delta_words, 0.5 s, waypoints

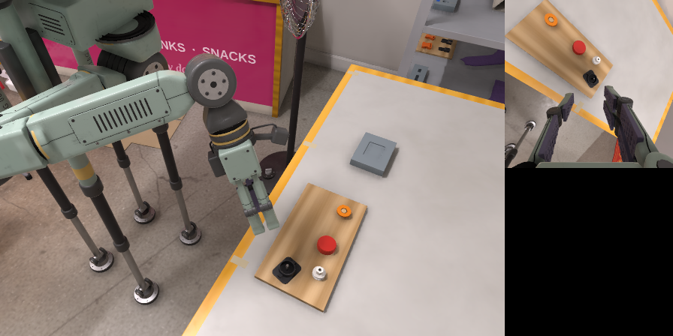R 12 530 372, 31 90 -31, 12 -36 -92, 50. Base. Camera 664, -1 74 67, 100 1 0

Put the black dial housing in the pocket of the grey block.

R right 18 down 34 near 12 tipnear 8 ccw 7 B500500500
